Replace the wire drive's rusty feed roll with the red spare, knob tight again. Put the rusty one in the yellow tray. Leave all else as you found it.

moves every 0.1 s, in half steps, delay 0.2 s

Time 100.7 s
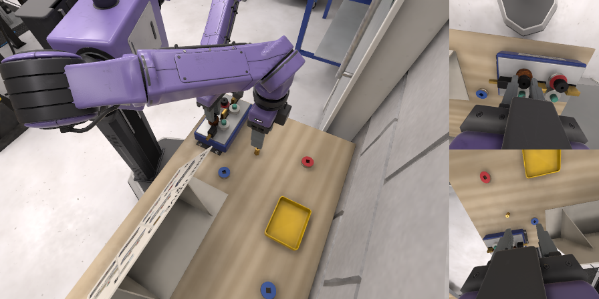C559 R523624336500600500451500413051e445555309 L489661383500600500535500594026e502581462

L498500499502352501500
L498500499502352501500
L498500499502352501500
L498500499500354500500
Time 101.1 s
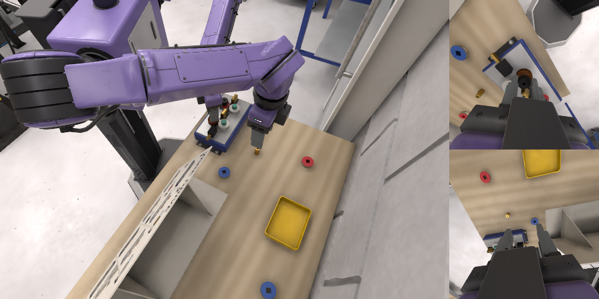C559 R523624336500600500451500413051e445555309 L489660383500600500455500589026e503584462

L498500499500360500500
L498500499500398500500e502506501
hold
hold
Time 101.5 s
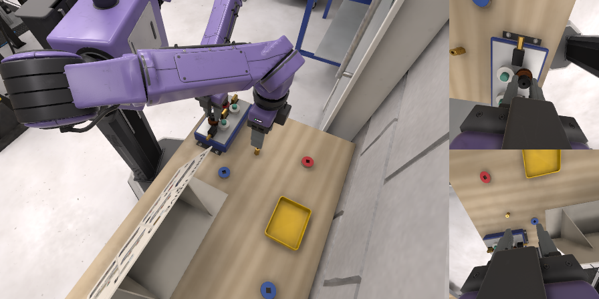C559 R523624336500600500451500413051e445555309 L489660383500600500405500533026e504586463

hold
hold
hold
L498500499500504500510
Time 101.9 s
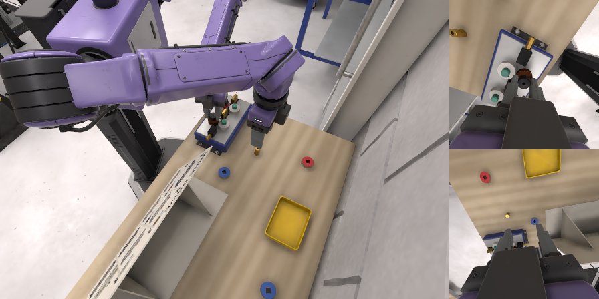C559 R523624336500600500451500413051e445555309 L489660383500600500403500524026e503586463

L498500499500514500500
L498498499500554500500
L500498500500596500500
L499498502499630502500
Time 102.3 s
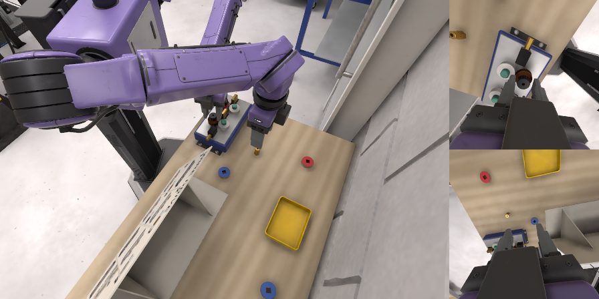C559 R523624336500600500451500413051e445555309 L489660382500600500405500532036e503585463

L500500500499642502500
L500498500500646500500
L500498500500648500500
L500500500500648500500
